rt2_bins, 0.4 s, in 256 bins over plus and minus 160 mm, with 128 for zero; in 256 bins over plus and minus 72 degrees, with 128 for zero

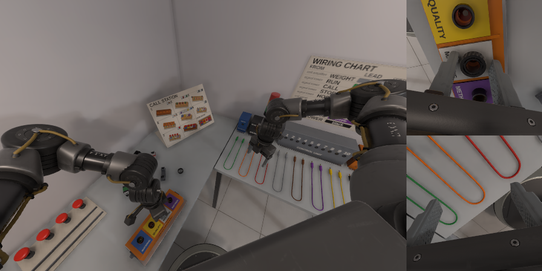R 452 -410 872, 0 0 -100, -97 -25 1, 89. L 356 95 825, 0 0 -100, 94 33 0, 40. Base. Camera 128 -23 1460, 67 -21 -71, -29 -96 0

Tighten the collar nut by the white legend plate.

0 128 128 128 128 128 128 48 128 128 128 128 128 136 162 128 128 128
